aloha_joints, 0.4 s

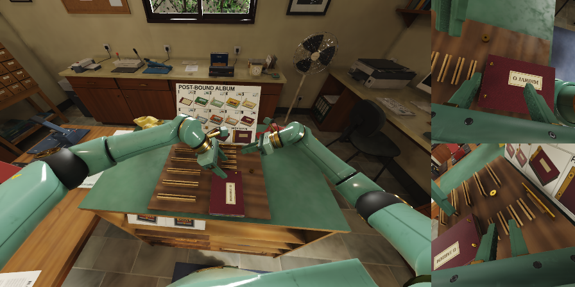R joints 35 38 -30 83 -108 77 -68, 530 -189 97, 24 79 -57, 86 -44 -24, 19. L joints 74 16 -85 86 -108 71 -57, 435 -78 122, -13 -55 -82, -98 20 2, 70. Torso joints 407. Base. Head -7 46. Camera 124 -10 570, 69 -8 -72, -12 -99 0
[1.300, 0.273, -1.480, 1.507, -1.879, 1.236, -0.988, 0.64, 0.618, 0.671, -0.531, 1.447, -1.881, 1.342, -1.181, 0.18, 0.407, 0.000, 0.000, 0.000, -0.121, 0.798]

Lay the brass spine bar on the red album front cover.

[1.299, 0.273, -1.479, 1.508, -1.878, 1.236, -0.988, 0.64, 0.911, 0.553, -0.744, 1.092, -1.967, 1.439, -1.523, 0.18, 0.407, 0.000, 0.000, 0.000, -0.122, 0.799]
